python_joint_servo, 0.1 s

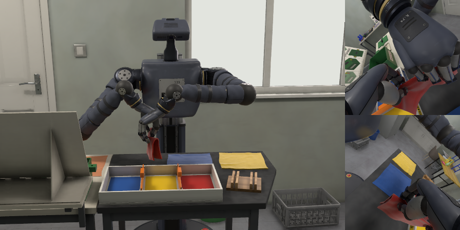R joints 40 37 -27 134 87 -98 -15, 342 -105 151, 0 0 -100, 1 100 0, 0, tips 16 43 122, 20 58 126, 3 56 125, -13 51 122, -27 53 109. L joints 87 16 -84 95 95 -59 -13, 455 -109 152, 0 0 -100, 1 100 0, 0, tips 16 -43 122, 20 -59 125, 4 -54 124, -12 -51 121, -28 -53 109. Torso joints 683. Base. Camera 2064 -86 661, -97 4 -25, 5 100 -1
right.servo_j([0.690, 0.651, -0.470, 2.339, 1.523, -1.703, -0.264])
right.gripper.move(0.000)
right.move_thumb(0.016, 0.043, 0.122)
right.move_index(0.020, 0.058, 0.126)
right.move_middle(0.003, 0.056, 0.125)
right.move_ring(-0.013, 0.051, 0.122)
right.move_little(-0.027, 0.053, 0.109)
left.servo_j([1.519, 0.273, -1.467, 1.659, 1.667, -1.030, -0.235])
left.gripper.move(0.000)
left.move_thumb(0.016, -0.043, 0.122)
left.move_index(0.020, -0.059, 0.125)
left.move_middle(0.004, -0.054, 0.124)
left.move_ring(-0.012, -0.051, 0.121)
left.move_little(-0.028, -0.053, 0.109)
torso.move(0.683)
base.move(0.000, 0.000, 0.000)

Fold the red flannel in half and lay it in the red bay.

right.servo_j([0.766, 0.557, -0.553, 2.288, 1.464, -1.709, -0.217])
right.move_thumb(0.019, 0.070, 0.108)
right.move_index(0.020, 0.038, 0.117)
right.move_middle(0.005, 0.048, 0.121)
right.move_ring(-0.012, 0.050, 0.121)
right.move_little(-0.027, 0.054, 0.109)
left.servo_j([1.526, 0.345, -1.458, 1.669, 1.719, -1.050, -0.303])
left.move_thumb(0.019, -0.068, 0.109)
left.move_index(0.020, -0.041, 0.118)
left.move_middle(0.005, -0.046, 0.121)
left.move_ring(-0.012, -0.052, 0.121)
torso.move(0.682)
